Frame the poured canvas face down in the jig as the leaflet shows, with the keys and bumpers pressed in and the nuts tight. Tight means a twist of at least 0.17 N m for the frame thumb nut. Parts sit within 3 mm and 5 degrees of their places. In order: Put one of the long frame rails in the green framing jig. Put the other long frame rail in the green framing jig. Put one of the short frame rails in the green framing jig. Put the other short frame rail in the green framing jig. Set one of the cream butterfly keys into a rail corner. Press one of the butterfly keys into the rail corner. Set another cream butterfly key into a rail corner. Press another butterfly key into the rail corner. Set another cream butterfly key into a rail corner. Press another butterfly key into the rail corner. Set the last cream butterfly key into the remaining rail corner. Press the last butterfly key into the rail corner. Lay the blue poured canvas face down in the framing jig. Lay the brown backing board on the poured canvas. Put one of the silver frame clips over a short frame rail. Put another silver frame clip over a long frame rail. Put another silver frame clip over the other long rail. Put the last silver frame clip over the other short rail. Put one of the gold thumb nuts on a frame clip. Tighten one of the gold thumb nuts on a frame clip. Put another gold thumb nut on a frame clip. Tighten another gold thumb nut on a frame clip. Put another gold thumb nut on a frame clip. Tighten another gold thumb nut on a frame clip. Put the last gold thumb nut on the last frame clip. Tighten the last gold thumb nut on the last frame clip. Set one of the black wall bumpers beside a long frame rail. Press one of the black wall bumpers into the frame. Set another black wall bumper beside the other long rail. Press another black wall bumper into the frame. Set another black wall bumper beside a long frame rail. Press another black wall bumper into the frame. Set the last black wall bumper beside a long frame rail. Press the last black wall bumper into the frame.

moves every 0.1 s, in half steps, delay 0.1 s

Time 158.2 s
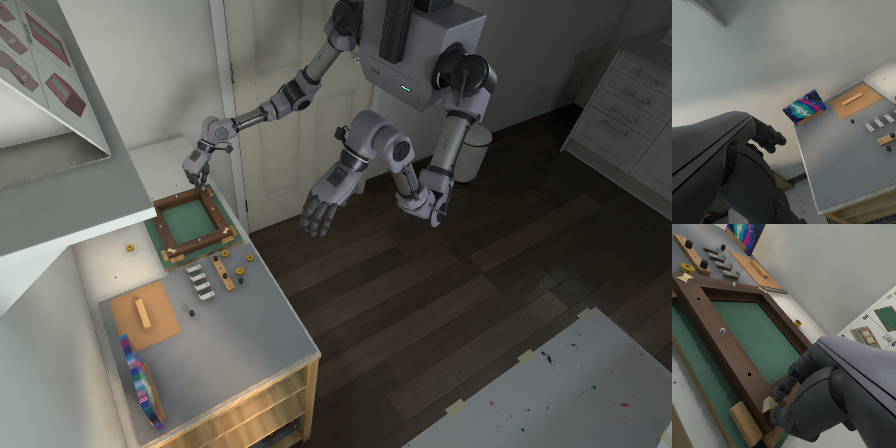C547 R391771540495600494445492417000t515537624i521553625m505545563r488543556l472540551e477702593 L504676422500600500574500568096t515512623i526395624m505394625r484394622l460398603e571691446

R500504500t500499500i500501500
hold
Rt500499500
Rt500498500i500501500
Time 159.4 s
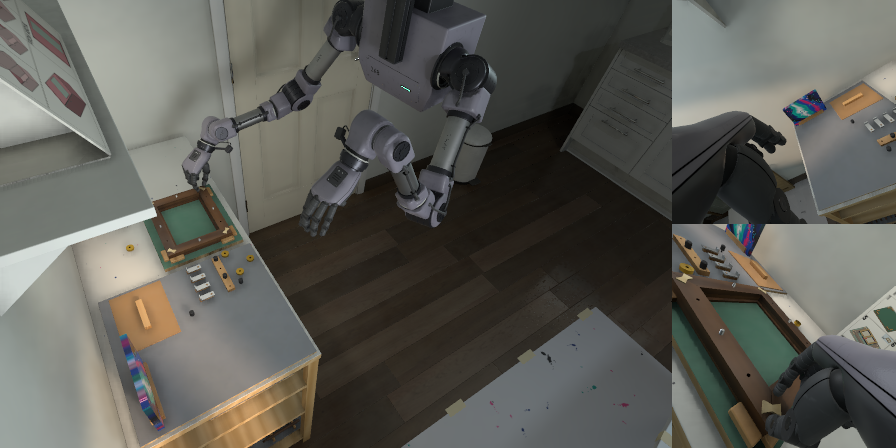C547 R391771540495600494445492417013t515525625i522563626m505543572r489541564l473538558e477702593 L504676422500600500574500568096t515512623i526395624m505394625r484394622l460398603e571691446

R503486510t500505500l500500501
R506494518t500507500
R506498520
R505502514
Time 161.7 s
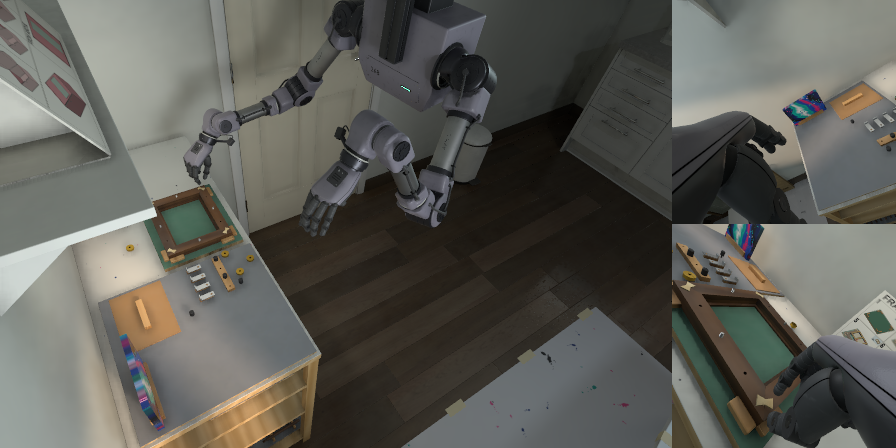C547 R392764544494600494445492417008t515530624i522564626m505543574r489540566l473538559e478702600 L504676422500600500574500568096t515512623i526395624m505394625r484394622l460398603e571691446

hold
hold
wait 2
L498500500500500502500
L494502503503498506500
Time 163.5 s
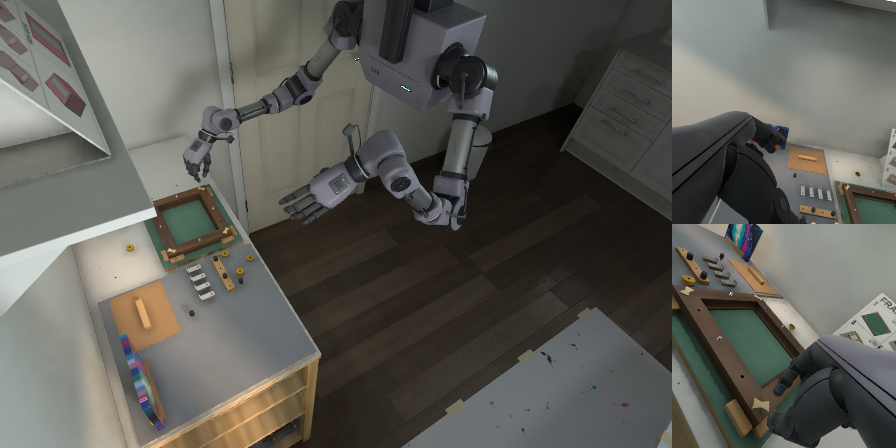C547 R392763543494600494445492417008t515530624i522563626m505543574r489540566l473538559e478701602 L489670434441567545557495582096t515512623i526395624m505394625r484394622l460398603e585695447

L499450514583482544500
L506442503589482541500
L515438490599482540500
L523436474606482540500
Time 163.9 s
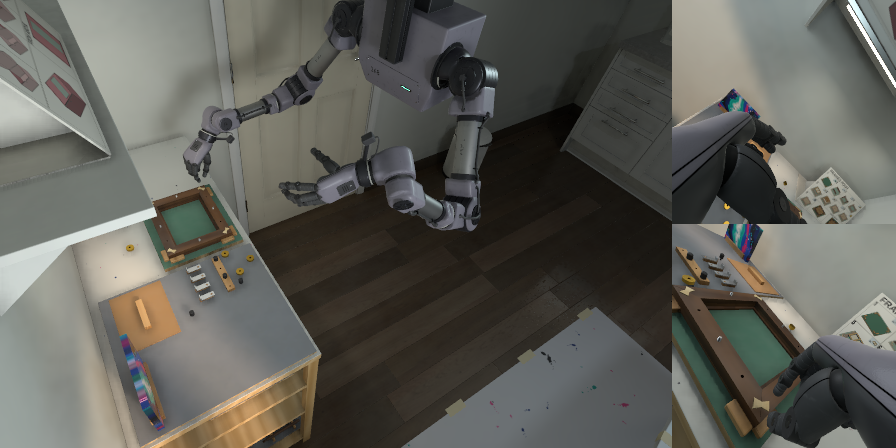C547 R392763544495600494445492417008t515530624i522563626m505543574r489540566l473538559e478701602 L489655437421510561553461575096t515512623i526395624m505394625r484394622l460398603e595696447

L532438455612482539500
L542442434620484538500
L550454415625486540500
L554470402626486538500
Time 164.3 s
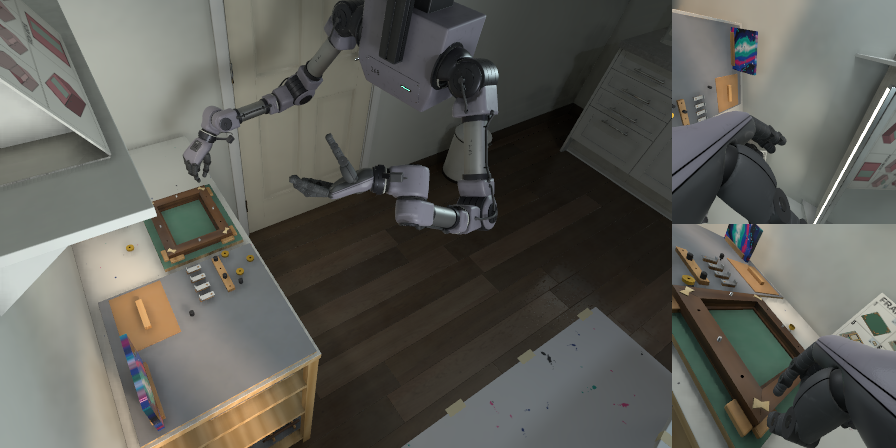C547 R392763543495600494445492417008t515530624i522563626m505543574r489540566l473538559e478701602 L496640424422444529562429532096t515512623i526395624m505394625r484394622l460398603e607695448

L561488389628486537500
L566508379629484539500
L572530374629482543500
L578548374627482548500
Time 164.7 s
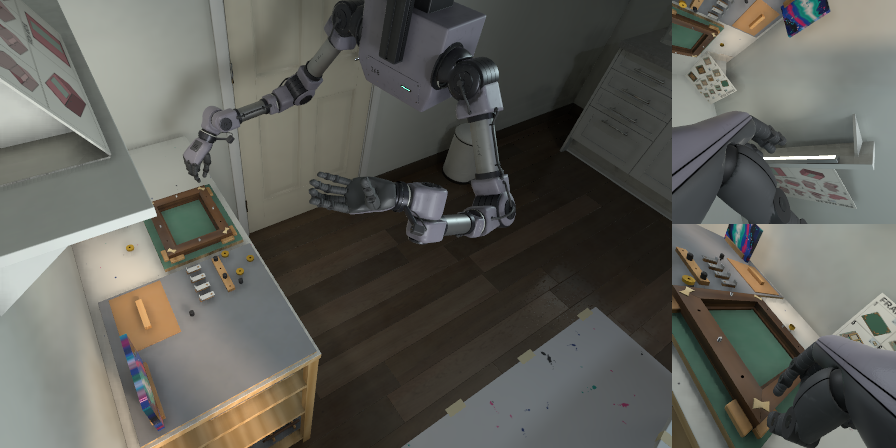C547 R392763543495600494445492417008t515530624i522563626m505543574r489540566l473538559e478701602 L511638396442432455581448475096t515512623i526395624m505394625r484394622l460398603e618693449

L580566379623478548500
L589580383622474552500
L592584394616468555500
L593594408612464555500
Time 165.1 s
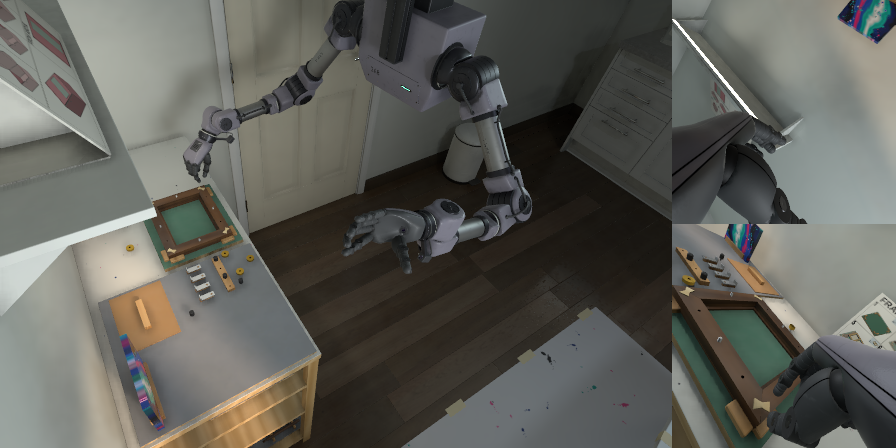C547 R392763543495600494445492417008t515530624i522563626m505543574r489540566l473538559e478701602 L530655368471484406594512469096t515512623i526395624m505394625r484394622l460398603e628689450

L595598422606458554500
L593600440596454551500
L585600461587454544500
L580600476582452540500
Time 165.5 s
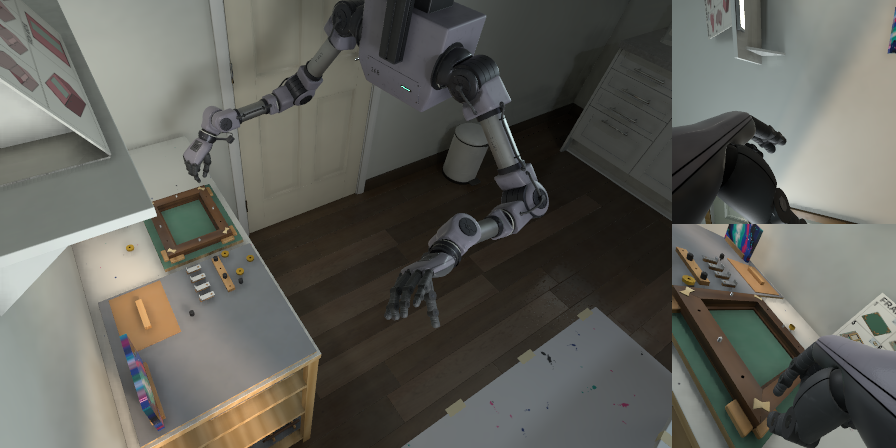C547 R392763543494600494445492417008t515530624i522563626m505543574r489540566l473538559e478701602 L551679353493550414582553524096t515512623i526395624m505394625r484394622l460398603e636683449

L575596490574450535500
L569590503567450529500
L563582512561452524500
L556568518552456517500
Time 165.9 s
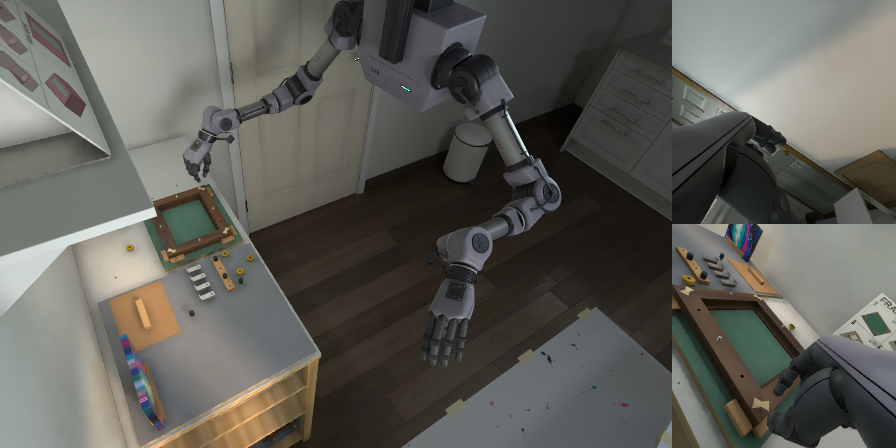C547 R392763544494600494445492417008t515530624i522563626m505543574r489540566l473538559e478701602 L567701354500587451549542576096t515512623i526395624m505394625r484394622l460398603e641678448

L553560523546458514500
L547552523539462510500
L538540522531468507500
L532534521527474505500
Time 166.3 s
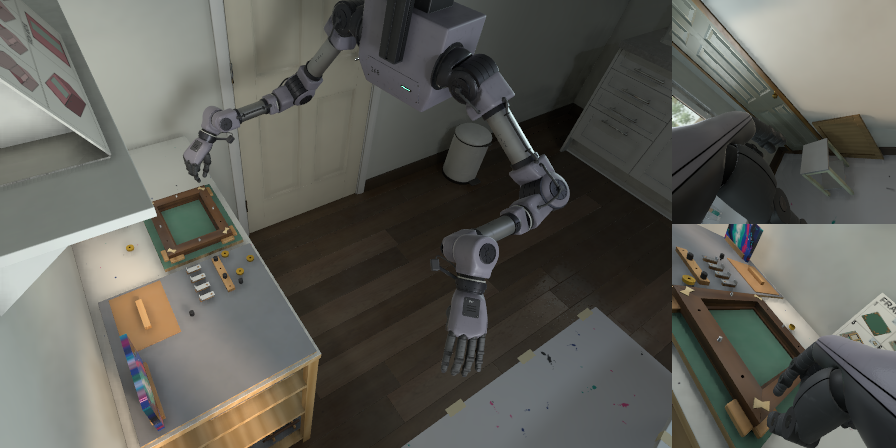C547 R392763543495600494445492417008t515530624i522563626m505543574r489540566l473538559e478701602 L578714359500598482520518596096t515512623i526395624m505394625r484394622l460398603e644674447

L524524520520480504500
L518516514514484501500
L511510509510490499500
hold
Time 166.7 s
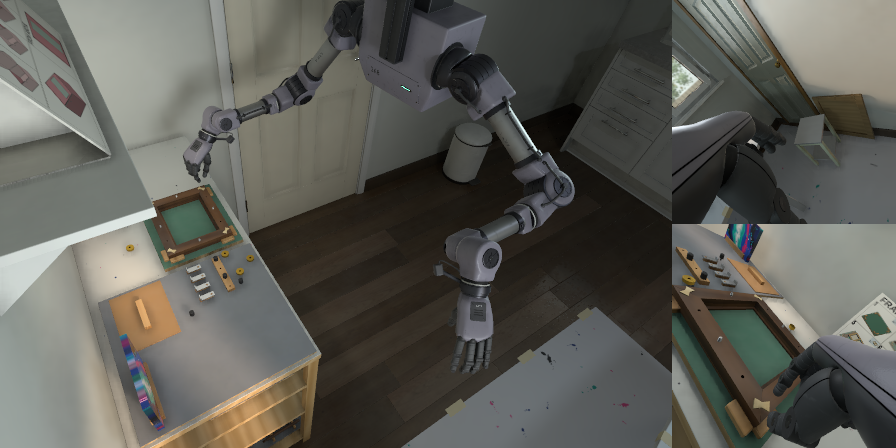C547 R392763543494600494445492417008t515530624i522563626m505543574r489540566l473538559e478701602 L582719364500600495505505600096t515512623i526395624m505394625r484394622l460398603e645671447

hold
hold
hold
B501502497
B502505489
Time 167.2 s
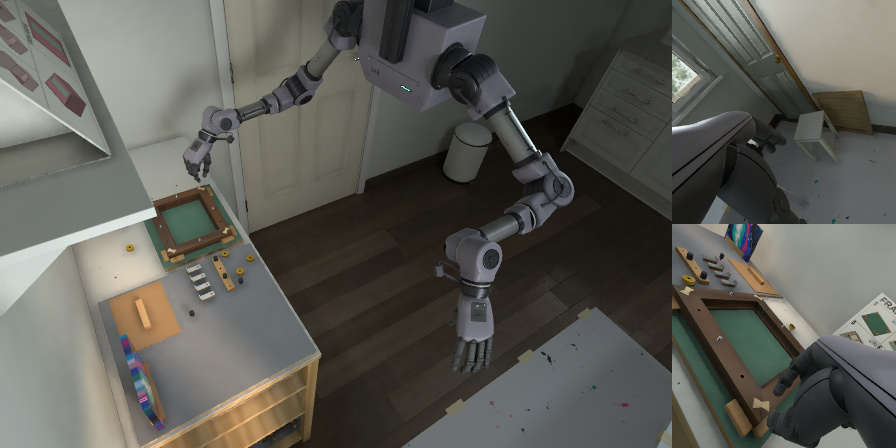C547 R392763544494600494445492417008t515530624i522563626m505543574r489540566l473538559e478701602 L583719364500600497505503600096t515512623i526395624m505394625r484394622l460398603e645671446

B503509479
B504513469
B505517460
B506521451
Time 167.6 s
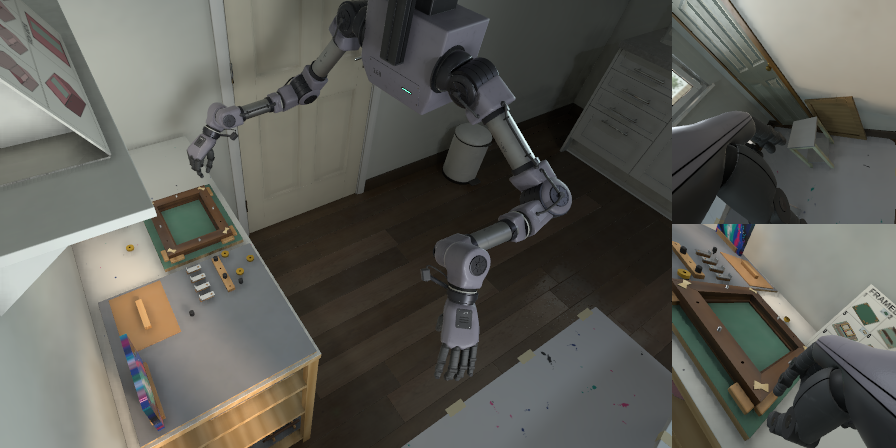C547 R394763552494600494439492421008t515530624i522563626m505543574r489540566l473538559e483701603 L571719359500600497512503599096t515512623i526395624m505394625r484394622l460398603e641671439

B507524442
B508527436
B509529431
B511532425
